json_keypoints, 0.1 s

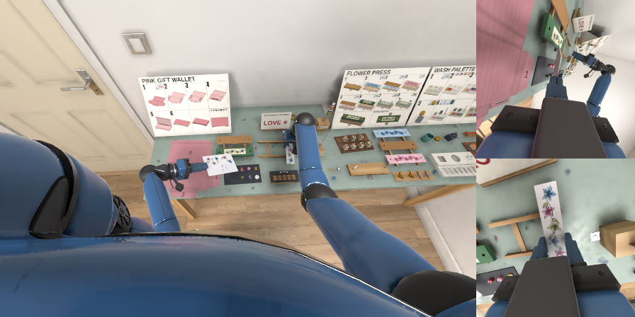R 651 -122 59, 16 4 -99, 20 -98 -1, 37. L 426 241 98, 53 -76 -38, 21 -31 92, 1. Base. Head 13 61. Camera 97 11 843, 47 11 -88, 22 -97 0
{"right": {"points": [631.4, -127.4, 177.1, 645.1, -94.5, 59.0, 656.7, -150.2, 58.6]}, "left": {"points": [362.9, 332.7, 143.2, 428.3, 238.3, 107.0, 423.9, 244.7, 88.0]}, "base": [0.0, 0.0, 0.000], "head": [0.225, 1.064]}

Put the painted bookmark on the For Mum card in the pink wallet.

{"right": {"points": [629.8, -125.1, 178.6, 644.0, -93.6, 60.4, 655.2, -147.3, 60.2]}, "left": {"points": [361.3, 334.9, 142.0, 426.8, 240.2, 106.5, 422.5, 246.4, 88.0]}, "base": [-9.6, 17.7, -0.022], "head": [0.224, 1.064]}
